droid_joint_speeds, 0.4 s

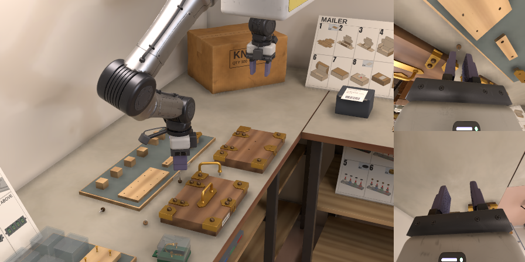R joints 46 80 -114 123 32 -45 -24, 184 -400 949, 0 1 -100, -100 -9 0, 43. L joints 24 49 -97 115 20 -64 -62, 178 214 863, 1 -2 -100, 53 -85 2, 17. Torso joints 588. Base. Camera -539 1464 1648, 42 -80 -43, -89 -46 -1

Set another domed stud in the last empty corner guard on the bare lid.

[0.00, 0.00, 0.00, 0.00, 0.00, 0.00, 0.00, 0.54, -0.01, -0.02, 0.00, -0.07, -0.01, 0.04, 0.00, 0.82, 0.000, 0.000, 0.000, 0.000]
